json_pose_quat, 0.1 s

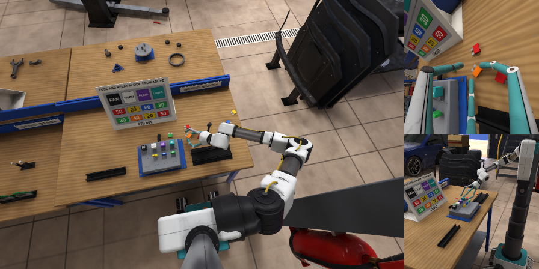R 533 -22 33, 53 55 -65, -45 -46 -76, 46, tips 0 -30 199, 26 14 200, -26 14 200. Base. Camera 35 -19 1134, 40 -7 -91, -18 -98 0
{"arm": {"position": [0.533, -0.022, 0.033], "rotation": [0.390, -0.840, 0.344, -0.158], "gripper": 0.046, "thumb": [0.000, -0.030, 0.199], "index": [0.026, 0.014, 0.200], "middle": [-0.026, 0.014, 0.200]}, "base": [0.000, 0.000, 0.000]}

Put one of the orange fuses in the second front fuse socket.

{"arm": {"position": [0.536, -0.017, 0.019], "rotation": [0.390, -0.839, 0.345, -0.159], "gripper": 0.045, "thumb": [0.000, -0.028, 0.199], "index": [0.024, 0.014, 0.200], "middle": [-0.024, 0.014, 0.200]}}
